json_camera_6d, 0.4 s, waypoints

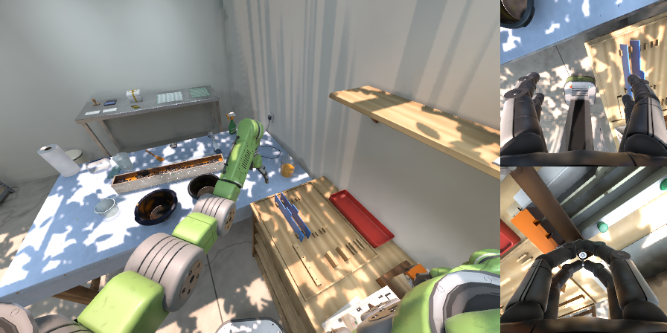R 587 428 558, 0 73 68, -15 67 -72, 0, tips 19 -5 145, 18 4 146, -18 6 146, -18 -8 147. L 1 56 766, 0 73 68, 100 -4 4, 126, tips 18 74 147, 18 -74 147, -18 -74 147, -18 74 147. Base. Camera 847, 0 -73 -68
{"right": {"position": [0.587, 0.428, 0.558], "rotation": [0.988, 0.105, -0.113, -0.154, 0.672, -0.724], "gripper": 0.000, "thumb": [0.019, -0.005, 0.145], "index": [0.018, 0.004, 0.146], "middle": [-0.018, 0.006, 0.146], "ring": [-0.018, -0.008, 0.147]}, "left": {"position": [0.001, 0.056, 0.766], "rotation": [-0.056, -0.682, 0.729, 0.998, -0.039, 0.040], "gripper": 0.126, "thumb": [0.018, 0.074, 0.147], "index": [0.018, -0.074, 0.147], "middle": [-0.018, -0.074, 0.147], "ring": [-0.018, 0.074, 0.147]}, "base": [0.000, 0.000, 0.000]}

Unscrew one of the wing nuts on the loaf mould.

{"right": {"position": [0.584, 0.426, 0.558], "rotation": [0.814, -0.399, 0.423, 0.581, 0.555, -0.595], "gripper": 0.000, "thumb": [0.019, 0.003, 0.142], "index": [0.018, -0.010, 0.139], "middle": [-0.018, -0.010, 0.138], "ring": [-0.018, 0.009, 0.138]}, "left": {"position": [0.000, 0.056, 0.766], "rotation": [-0.056, -0.683, 0.729, 0.998, -0.040, 0.039], "gripper": 0.126, "thumb": [0.018, 0.074, 0.147], "index": [0.018, -0.074, 0.147], "middle": [-0.018, -0.074, 0.147], "ring": [-0.018, 0.074, 0.147]}, "base": [0.000, 0.000, 0.000]}
